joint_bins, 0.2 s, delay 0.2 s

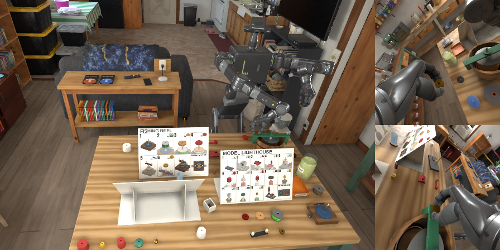R joints 86 -5 -104 42 87 -114 162, 511 -65 209, 0 -2 -100, -45 -89 1, 19, tips 13 30 124, 24 63 125, 6 66 125, -10 43 55, -22 42 51. L joints 96 61 -84 126 64 -84 67, 423 247 353, 2 0 -100, -100 -5 -2, 19, tips 15 -29 124, 23 -63 125, 6 -62 125, -10 -43 56, -22 -42 51. Torso joints 379. Base. Camera 1709 -743 1161, -80 15 -58, 14 99 6

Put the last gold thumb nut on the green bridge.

128 128 128 128 128 128 129 11 128 124 129 128 129 128 128 128 128 128 128 128 128 128 128 128 128 128 128 128 128 128 11 128 128 128 128 128 128 128 128 128 128 128 128 128 128 128 128 128 128 128
